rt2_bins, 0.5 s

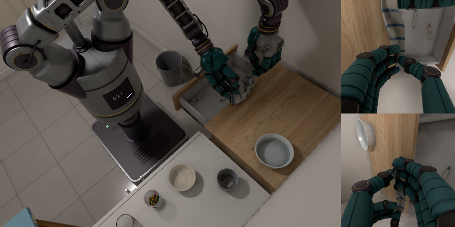R 517 425 222, 73 2 -69, -69 0 -73, 0, tips 0 -21 230, 37 -2 232, 0 7 235, -37 -2 232. L 522 606 246, 0 0 -100, -100 1 0, 0, tips 0 14 230, 37 -6 233, 0 -14 236, -37 -7 232. Camera 924 -135 1220, -46 22 -86, 65 74 -15

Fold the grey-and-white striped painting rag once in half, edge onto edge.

0 137 127 168 128 117 128 255 128 128 128 128 128 128 128 128 128 128 128 128 140 129 156 128 128 128 255 128 128 128 128 128 128 128 128 128 128 128 128
